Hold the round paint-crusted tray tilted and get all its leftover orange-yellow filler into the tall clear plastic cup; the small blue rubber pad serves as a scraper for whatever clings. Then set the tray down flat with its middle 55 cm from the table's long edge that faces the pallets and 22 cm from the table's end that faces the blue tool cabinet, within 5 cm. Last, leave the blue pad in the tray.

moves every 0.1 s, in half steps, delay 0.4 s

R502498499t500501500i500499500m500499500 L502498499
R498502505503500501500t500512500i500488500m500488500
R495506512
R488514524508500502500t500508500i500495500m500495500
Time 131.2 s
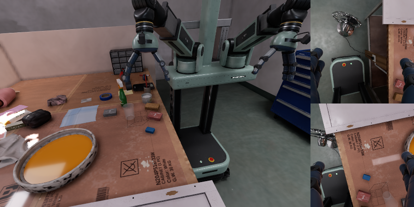C531 R487545372498596471400498500126t500425646i512574647m488574647e499498408 L608551383479594473403476494126t500575645i512426647m488426647e623505421

R481524537514498504500t500505501i500497501m500497501
R472536554522498507500t500499500i500498500m500498500
R465550566527498508500t500500499
R458562582534498509500t500499500i500501500m500501500
R451570594540498511500t500512501i500492501m500492501
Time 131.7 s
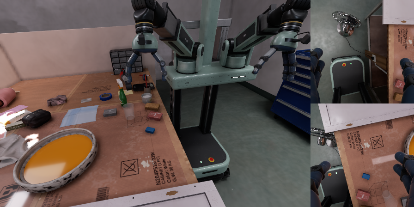C531 R486546373498596472400498500109t500436646i512563647m488563647e499498409 L608551383479594473403476494126t500575645i512426647m488426647e623505421

R446578602545496512500t500501500i500501500m500501500
R445584604548496513500t500508500i500494500m500494500
R445588604548494513500t500496499i500503499m500503499
R447592604549494510500t500496499
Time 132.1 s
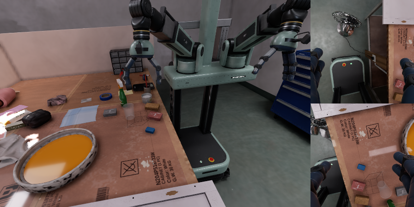C531 R481553382495599484400494498107t500436646i512561647m488561647e497503411 L608551383479594473403476494126t500575645i512426647m488426647e623505421

R447594604549492510500t500495499
R447596601548490508500i500502499m500502499
R447596601549488508500
R448598598548486506500
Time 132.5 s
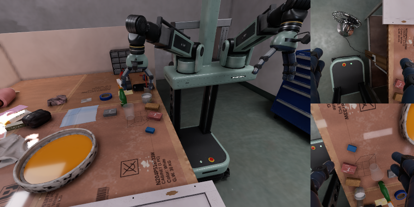C531 R472566399489599507401489494097t500443646i512557648m488557648e493513413 L608551383479594473403476494126t500575645i512426647m488426647e624505421

R448600598548486504500
R450604597547484502500
R453602594543484500500
R455596585539484497500
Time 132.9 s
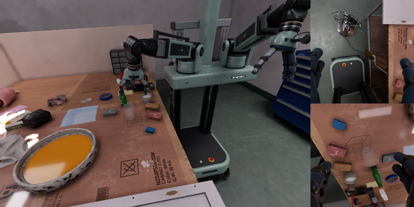C531 R463581415483594531402487486105t500438646i512561647m488561647e489528415 L608551383479594473403476494126t500575645i512426647m488426647e623505421

R463584574534484495500
R468570563529486496500
R476556549523488497500
R483540536517492498500
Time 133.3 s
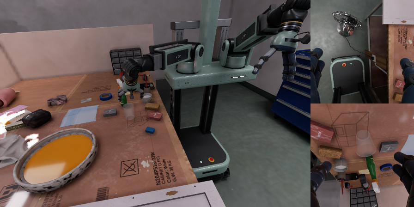C531 R455596431479583552403491476106t500438645i512561646m488561646e485545417 L608551383479594473403476494126t500575645i512426647m488426647e624505421

R489526522
hold
hold
R499500503
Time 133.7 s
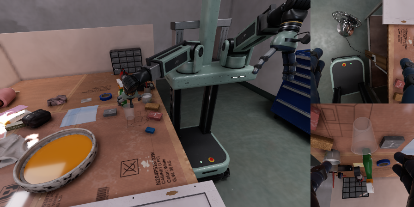C531 R449608442476574564405498468106t500438645i512561646m488561646e482559420 L608551383479594473403476494126t500575645i512426647m488426647e624505421

hold
hold
hold
R502498499
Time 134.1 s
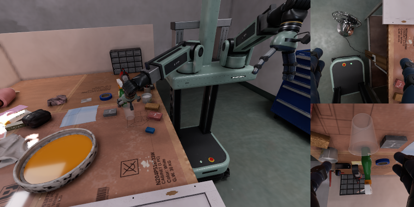C531 R448612444476571566406500466106t500438645i512561646m488561646e481563421 L608551383479594473403476494126t500575645i512426647m488426647e623505421

hold
R504496498
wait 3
R499506503
R498516508
R494534519
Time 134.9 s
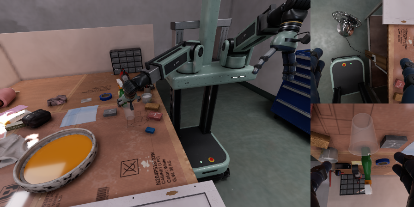C531 R448612445476571566406500466106t500438645i512561646m488561646e481563421 L608551383479594473403476494126t500575645i512426647m488426647e623505421

R492550527
R488564533
R486572537
R488572536
R489568535
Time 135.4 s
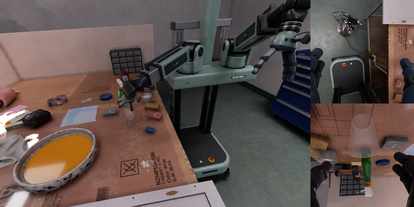C531 R447615446476571566406500466106t500438645i512561646m488561646e480565422 L608551383479594473403476494126t500575645i512426647m488426647e623505421

R493554529
R493542522
R494528514
R496518509
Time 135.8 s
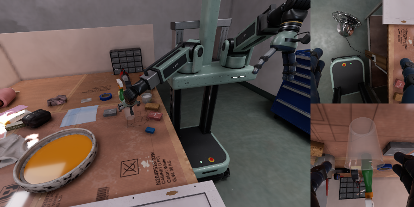C531 R445626452476571566406500466106t500438645i512561646m488561646e478573426 L608551383479594473403476494126t500575645i512426647m488426647e623505421

hold
hold
hold
R503498501
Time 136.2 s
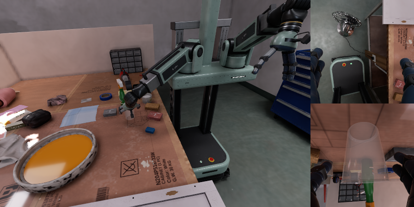C531 R444632455476571566406500466106t500438645i512561646m488561646e477579429 L608551383479594473403476494126t500575645i512426647m488426647e623505421

hold
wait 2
Rt500507500i500494500m500494500
Rt500513500i500488500m500488500
Ri500488500m500488500
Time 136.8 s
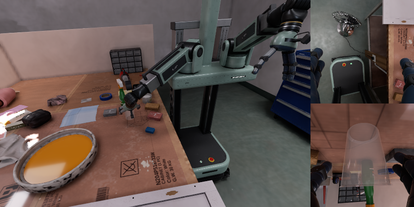C531 R444633456476571566406500466106t500438645i512561646m488561646e477580429 L608551383479594473403476494126t500575645i512426647m488426647e623505421

Rt500508500i500488500m500488500
Rt500504500i500488500m500488500
Rt500503500i500488500m500488500
Rt500505500i500495500m500495500
Rt500508500i500495500m500495500
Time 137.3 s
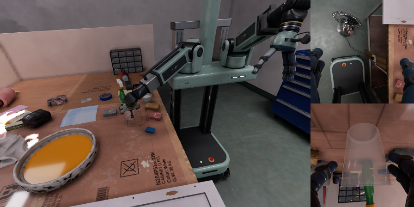C531 R444633456476571566406500466084t500449645i512550646m488550646e477580429 L608551383479594473403476494126t500575645i512426647m488426647e623505421

Rt500499500i500499500m500498500
Rt500501500i500495500m500494500
Rt500505500i500493499m500491499
Rt500508500i500493499
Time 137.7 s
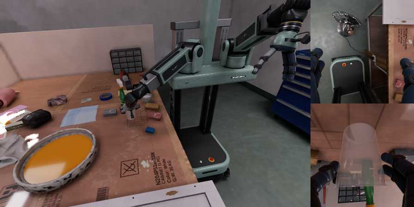C531 R444633456476571566406500466070t500453646i512540646m488540646e477580429 L608551383479594473403476494126t500575645i512426647m488426647e623505421

Rt500512499i500492499m500491499
hold
Rm500491499
Ri500492499
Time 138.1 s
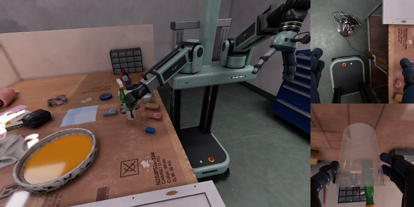C531 R444633456476571566406500466068t500452646i512537646m488538646e477580429 L608551383479594473403476494126t500575645i512426647m488426647e623505421

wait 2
R500494500
R499488498
R497478495
R493472488
R483472473
R473474458
R458482439
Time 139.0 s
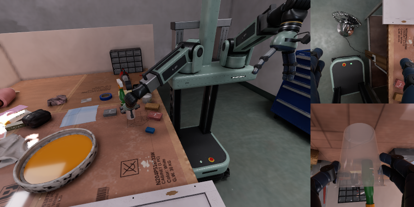C531 R444633456476571566406500466065t500454645i512536646m488537646e477580429 L608551383479594473403476494126t500575645i512426647m488426647e623505421

R449488425 L500500500
R445496418
R446502420
R455510433
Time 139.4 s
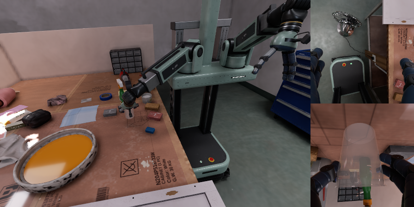C531 R442629452476571566406500466065t500454645i512536646m488537646e475577427 L608551383479594473403476494126t500575645i512426647m488426647e623505421

R465518448
R479522468
R489524483
R496518493
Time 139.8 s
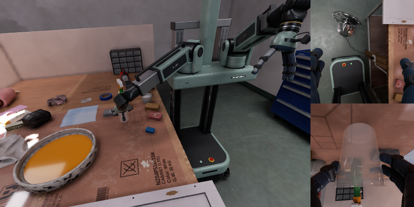C531 R434628441476571566406500466065t500454645i512536646m488537646e467577416 L608551383479594473403476494126t500575645i512426647m488426647e623505421

R501512497
R502506499
hold
hold
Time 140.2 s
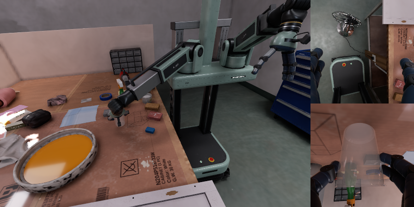C531 R429631434476571566406500466065t500454645i512536646m488537646e462580410 L608551383479594473403476494126t500575645i512426647m488426647e623505421

hold
Rt500507500i500494500m500493500
Rt500502500i500498500m500498500
Rt500499500i500501500m500501500
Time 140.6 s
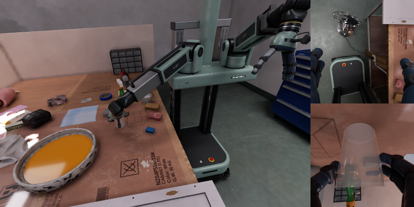C531 R429633434476571566406500466065t500454645i512536646m488537646e462582409 L608551383479594473403476494126t500575645i512426647m488426647e623505421

Rt500497500i500503500m500503500
Rt500495500i500505500m500505500
Rt500484500i500522500m500521500
Rt500484500i500523500m500522500
Rt500490500i500518500m500517500
Rm500507499
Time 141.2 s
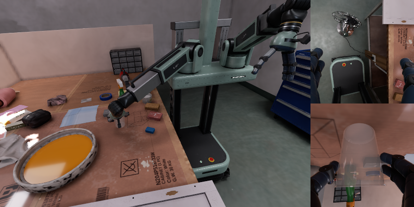C531 R429633434476571566406500466070t500452645i512538646m488540647e462582409 L608551383479594473403476494126t500575645i512426647m488426647e623505421

hold
hold
hold
hold
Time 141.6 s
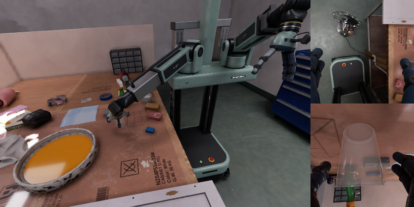C531 R429633434476571566406500466106t500437646i512560647m488560647e462582409 L608551383479594473403476494126t500575645i512426647m488426647e623505421

hold
hold
Rt500501500
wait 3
R501494497
R502490495
R504484491
R507476487
R508462482
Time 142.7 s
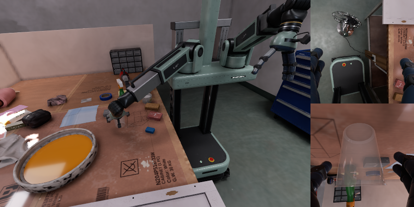C531 R429633434476571566406500466106t500438646i512561647m488561646e462582409 L608551383479594473403476494126t500575645i512426647m488426647e623505421

R512448476
R513432466
R516422462
R515420460
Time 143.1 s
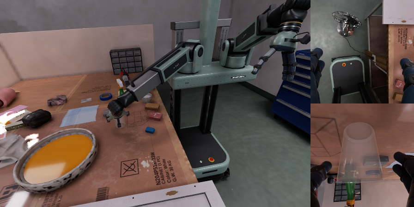C531 R429631433476571566406500466106t500438646i512561647m488561646e462580408 L608551383479594473403476494126t500575645i512426647m488426647e623505421

R515426465
R512440471
R509456479
R505472488
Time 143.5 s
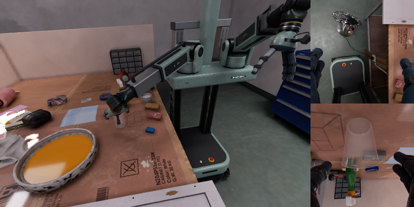C531 R431621428475571566406500466106t500438646i512561647m488561646e464573405 L608551383479594473403476494126t500575645i512426647m488426647e623505421

hold
hold
hold
R502498499
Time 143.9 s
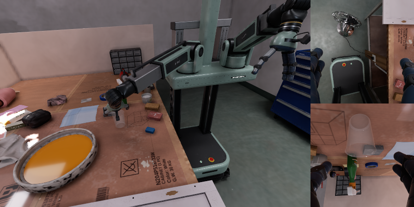C531 R433613423476571566406500466106t500438646i512561647m488561646e465565401 L608551383479594473403476494126t500575645i512426647m488426647e623505421

hold
R501498497t500506500i500495500m500493500 Lt500495500i500506500m500506500
R498498492496498502500t500512500i500489500m500487500 L495502503500506500500t500488500i500512500m500512500
R493496483492498506500i500489500m500487500 L482504505500512500500t500488500i500512500m500512500
R488494470483496511500t500508500i500489500m500487500 L464510510499524498500t500490500i500511500m500511500
R481496456475496518500t500504500i500489500m500487500 L448516514497534499500t500493500i500511500m500511500
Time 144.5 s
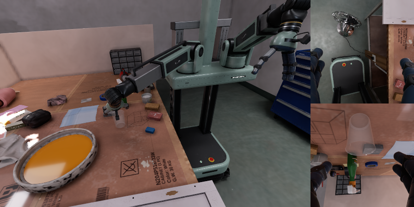C531 R433611423476571566406500466106t500438646i512561647m488561646e465564400 L608551383479594473403476494126t500575645i512426647m488426647e623505421

R472498440467494522500t500504500i500489500m500488500 L428524518497546499500t500494500i500511500m500511500
R465502426458492527500t500505500i500489500m500488500 L410530523496558500500t500495500i500511500m500511500
R460506413446490531500t500508500i500488500m500489500 L391538529495568498500t500494500i500511500m500511500
R455512404438490533500t500509500i500489500m500495500 L377546532493578499500t500493500i500511500m500511500
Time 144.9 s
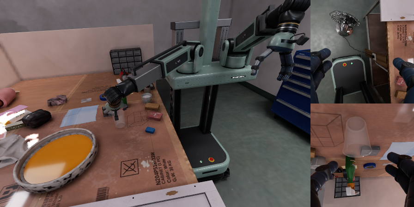C531 R431611420472573562407495465080t500450646i512549647m488546646e466563400 L605552384477594475403477501104t500561646i512440647m488440647e622506421

R452520398434488533500t500509500i500495500m500495500 L368552537492582502500t500492500i500510500m500510500
R451528397433488531500t500512500i500495500 L365558536491582505500t500491500i500505500m500505500
R453534400434490529500t500503499i500497499m500497499 L363560537490580507500t500491500i500504500m500504500
R457536407438492524500t500510498i500489498m500490498 L365564536490578510500t500491500
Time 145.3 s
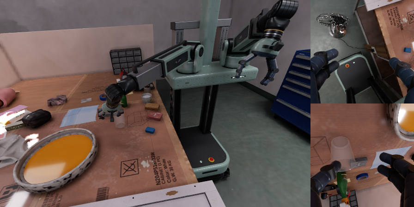C531 R426612408459580544410474465061t500456646i512535647m488533646e467560399 L591557387471594481407478531084t500555646i512454647m488454647e615509422

R463536422447492519500t500503499i500498499m500498500 L365568536489576513500t500501500i500503500m500503500
R470534435457494516500t500511498i500494499m500494499 L368572537490572515500t500492499i500509499m500509499
R479526452466494513500t500500501i500504501m500504501 L369574536489570517500t500497499i500502499m500502499
R484520466475496509500 L371576535489566517500t500489498i500506499m500506499
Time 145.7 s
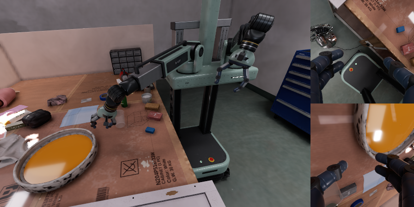C531 R418617392445582513418449473046t500466645i512529647m488529646e469562402 L569566393464593490429479568066t500545646i512461647m488461647e602516421

R491512480 L373580534488562520500t500499500i500495500m500495500
L373584534488558520500t500501501
L375586533488556520500t500504501
L377588532489552522500
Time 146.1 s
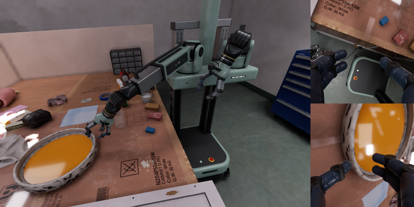C531 R413622381438578493424437484036t500473644i512526646m488525646e468568403 L548577399456590501462480590055t500539645i512466646m488466646e589526420

L378590531489550522500
L381594532489546522500
L383596531489544522500
L385598530492542523500
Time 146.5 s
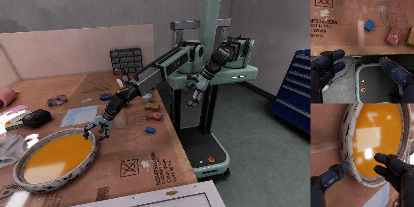C531 R412623379437577489425436486041t500470645i512528647m488528646e468571404 L529590404449585511494484599059t500538646i512462646m488462646e576538418

L391598529492538523500
L399600527493532520500
L411594525493526517500
L427588521494520514500
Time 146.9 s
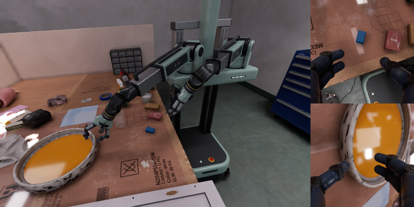C531 R412623379437577489425436486041t500470645i512528647m488528646e468571404 L510605409444580520521490597060t500539646i512462646m488462646e562552416

L445576516497516511500
L459564513498510508500
L475546509
L487534505
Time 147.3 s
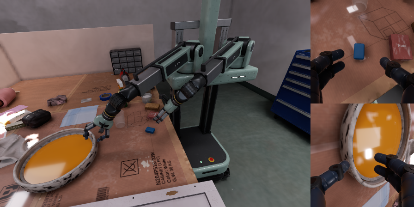C531 R412623379437577489425436486041t500470645i512528647m488528646e468571404 L494620414440575528538497592060t500539646i512462646m488462646e549567415

L495518503
hold
hold
hold
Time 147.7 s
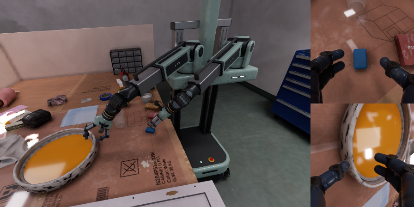C531 R412623379437577489425436486041t500470645i512528647m488528646e468571404 L487630416439573530544499590060t500539646i512462646m488462646e542578414

hold
hold
hold
L504496500
hold
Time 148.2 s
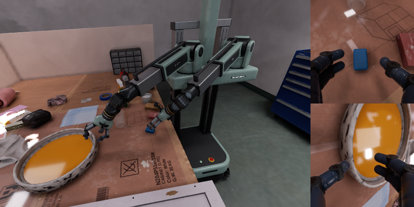C531 R412623379437577489425436486041t500470645i512528647m488528646e468571404 L486632416439573530544500590060t500539646i512462646m488462646e541580414

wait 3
R500504500 L498504501500498500500
R498512501 L495512503500494500500
R496528500 L489526506500490500500
R496542500 L486538508500486500500
R493554499 L484548509500488500500
R493560499 L484552509500490500500
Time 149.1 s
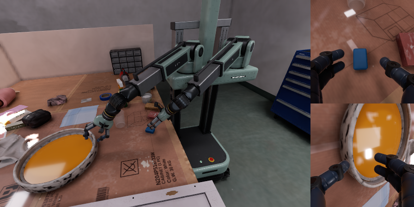C531 R412624379437577489425436486041t500470645i512528647m488528646e468571404 L487632416439573530543500590060t500539646i512462646m488462646e542580414

R493556499 L487548505
R496552500 L490540503
R497542499 L495530503
R499534498 L496518502
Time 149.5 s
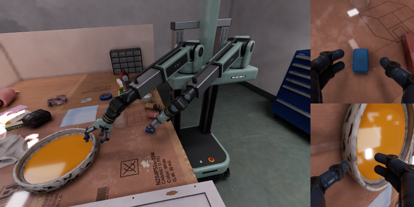C531 R411629379437577489425436486041t500470645i512528647m488528646e467576403 L484637417437573526538500592060t500539646i512462646m488462646e541584417

R499522498 L499508503
R500514500
L503500501
hold
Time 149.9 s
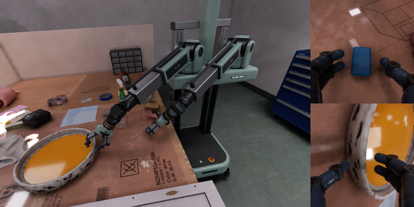C531 R410638379437577489425436486041t500470645i512528647m488528646e465583403 L482644418436573525536500593060t500539646i512462646m488462646e539590418

R502500499
L502498499
hold
hold
